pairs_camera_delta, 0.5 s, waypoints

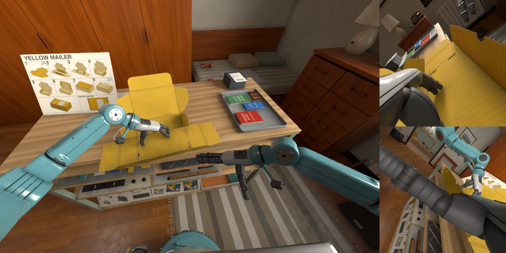R 126 167 519, -21 62 76, -95 -32 -1, 96, tips 122 1 32, 27 144 97, 5 153 102. L -157 61 615, 3 65 76, -92 31 -23, 96, tips 17 12 122, 21 -106 124, 4 -106 126. Base. Head -4 48. Camera 1333, 0 -67 -74

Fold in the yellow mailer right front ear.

R: position x=+56 y=-13 z=+32 rotation rx=-0.6 ry=+1.3 rz=-3.3 thumb thumb_x=+0 thumb_y=+0 thumb_z=+0 index index_x=+0 index_y=+0 index_z=+0 middle middle_x=+0 middle_y=+0 middle_z=+0 | L: position x=-1 y=+11 z=+7 rotation rx=-0.9 ry=-0.1 rz=+0.7 grip=-8 thumb thumb_x=-3 thumb_y=-6 thumb_z=+1 index index_x=+0 index_y=+0 index_z=+0 middle middle_x=+2 middle_y=+8 middle_z=+1 | base forward=+0 left=+0 turn_left=+0.0
